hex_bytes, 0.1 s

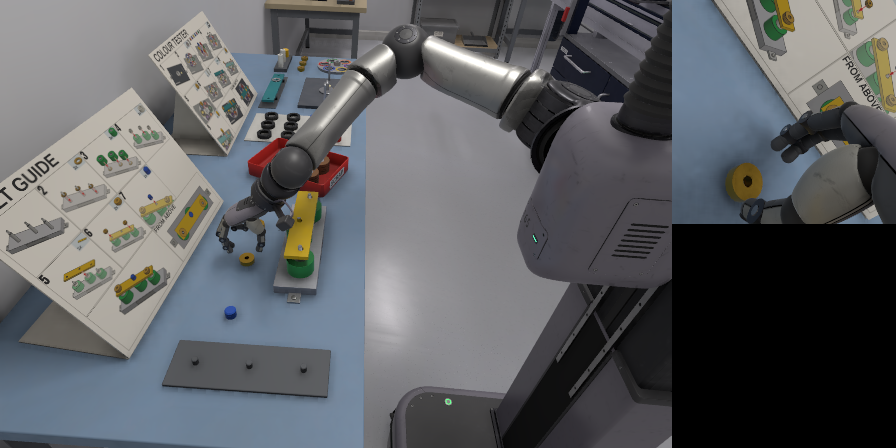R -161 553 585, 0 100 0, -100 0 3, 42, tips 13 12 104, 20 67 105, 5 67 105, -8 34 56. Base. Camera 1396, 2 64 77, 100 -3 0

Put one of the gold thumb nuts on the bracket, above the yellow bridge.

8027FE866800800800794800800800800800800800800800800800800800800800
